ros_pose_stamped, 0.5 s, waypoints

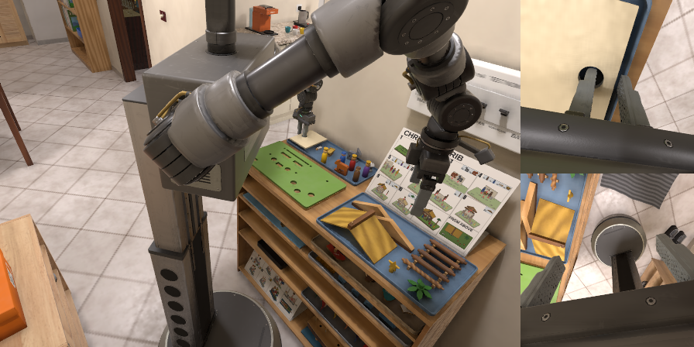R 517 -59 410, 0 0 -100, -11 -99 0, 110. L 186 808 35, 0 0 -100, -78 62 0, 27. Base. Camera 295 -686 862, -17 79 -59, 97 24 4
right_pose: {position: {x: 0.5171, y: -0.0591, z: 0.4095}, orientation: {x: -0.998, y: 0.055, z: 0.001, w: 0.000}}
right_gripper: {position: 0.1100}
left_pose: {position: {x: 0.1863, y: 0.8083, z: 0.0351}, orientation: {x: -0.435, y: 0.900, z: -0.001, w: 0.000}}
left_gripper: {position: 0.0268}
base: {forward: 0.0000, left: 0.0000, turn_left: 0.000}

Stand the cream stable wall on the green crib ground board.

right_pose: {position: {x: 0.5168, y: -0.0594, z: 0.4097}, orientation: {x: -0.998, y: 0.055, z: 0.001, w: 0.000}}
left_pose: {position: {x: 0.1863, y: 0.8087, z: 0.0351}, orientation: {x: -0.435, y: 0.900, z: 0.000, w: 0.000}}
left_gripper: {position: 0.0000}
